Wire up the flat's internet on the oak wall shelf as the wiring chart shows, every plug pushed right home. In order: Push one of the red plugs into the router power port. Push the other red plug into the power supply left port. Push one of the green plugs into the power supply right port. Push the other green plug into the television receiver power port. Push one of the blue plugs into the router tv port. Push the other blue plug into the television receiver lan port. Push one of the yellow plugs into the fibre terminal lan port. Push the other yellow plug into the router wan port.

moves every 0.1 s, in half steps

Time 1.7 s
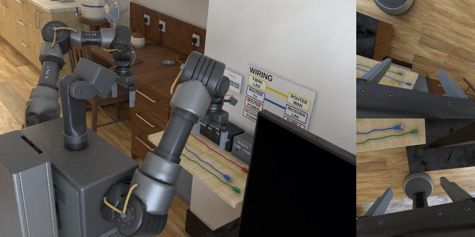C527 R534678556500600500568500427110e517591490 L450681637500600500432500573110e392610616

hold
R500498500 L500496500
R500490500e500490500 L500490500e500490500
R500480500e500480500 L500480500e500480500
R500468498e500468500 L500470498e500468502
R500460498e500460500 L500460498e500462500
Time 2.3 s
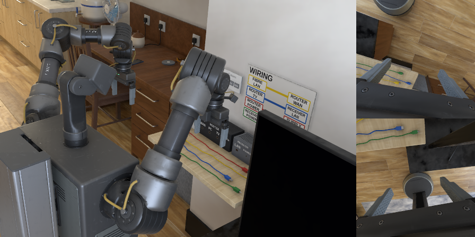C527 R534674556500600500568500427110e517587490 L450677637500600500432500573110e392606616

R500452498e498454498 L500450498e500454498
R500444500e496452498 L500444500e502450496
R500444500e496452498 L500444500e502450496
R500452500e500454500 L500452500e500454498
R500456500e502456500 L500456500e500456500
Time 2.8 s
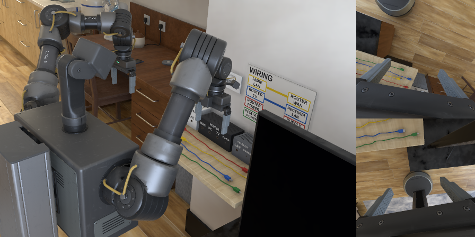C527 R534661556500600500568500427110e516575489 L450664637500600500432500573110e393594615

R500456500e500456500 L500456500e500456500
R500456500e500456500 L500458500e500456500
R500456498e500456500 L500456498e500456500
R500458498e500456500 L500456498e500458500
R500458500e500456500 L500456500e500458502
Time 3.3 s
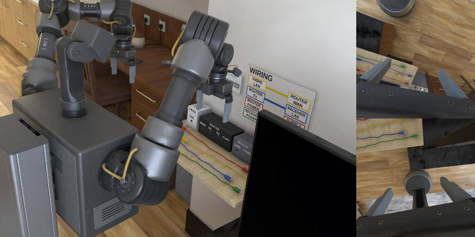C527 R534650556500600500568500427110e516564489 L450653637500600500432500573110e393583615

R500456500e500456500 L500458500e500456500
R500456500e502456500 L500458500e500456500
R500456500e500456500 L500456500e500456500
R500458500e500456500 L500456500e500456500
R500456500e500456500 L500454498e500456500
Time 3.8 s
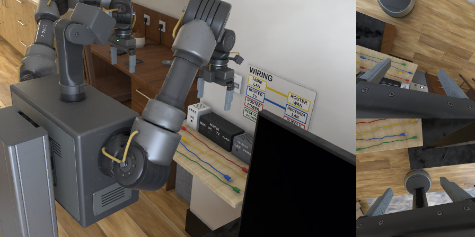C527 R534639556500600500568500427110e516553489 L450642637500600500432500573110e393572615

R500456498e500456500 L500454498e500456500
R500456498e500456500 L500456500e500456500
R500454500e500456500 L500456500e500456500
R500456500e502456500 L500458500e500456500
R500456500e500456500 L500456500e500456500
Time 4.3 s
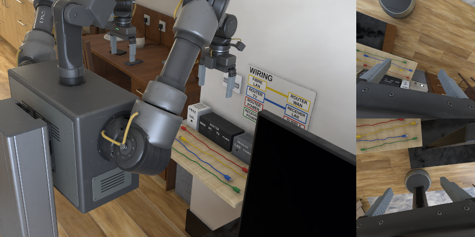C527 R534628556500600500568500427110e516542489 L450631637500600500432500573110e393561615

R500458500e500456500 L500456500e500456500
R500456500e500456500 L500456498e500456500
R500460498e502456500 L500460498e500458502
R500466498e506458502 L500468500e498462506
R500480500 L500478500
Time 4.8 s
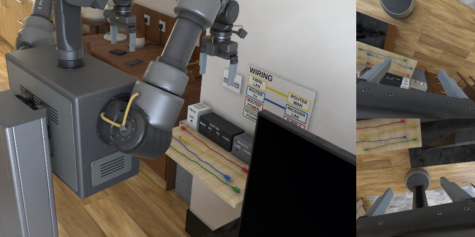C527 R534618556500600500568500427110e517531489 L450621637500600500432500573110e392550616

R500490500e502486502 L500488500e498486502
hold
hold
hold
hold
B500500501
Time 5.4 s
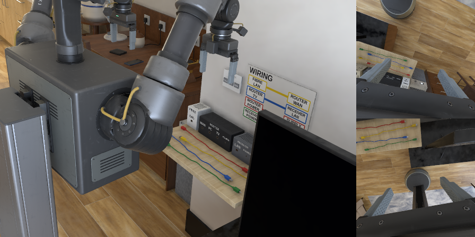C527 R534617556500600500568500427110e517529490 L450620637500600500432500573110e392548616

R500498500 B500500508
B500500520
R498498502 L496500502 B500500533
B500500545
R494498504 B500500556
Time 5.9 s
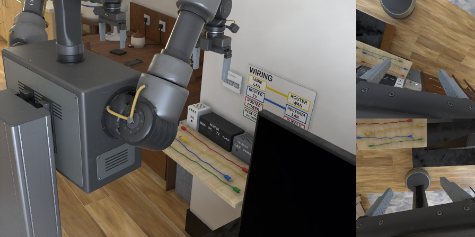C527 R528617565500600500574500433110e516529497 L437619638499600500426499567110e380548613

L494500502 B500500564
B500500571
R498500500 L498498498 B500500575
B500500579
B500500579
